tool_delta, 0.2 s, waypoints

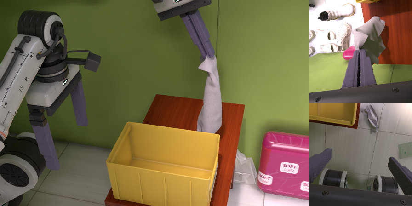R -213 554 634, 0 100 0, -28 0 -96, 128. L 101 482 855, 40 91 -11, -86 41 31, 3. Camera 1107, -3 59 81, 100 6 0

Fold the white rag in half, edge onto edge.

R500500500 L529488464502500502498
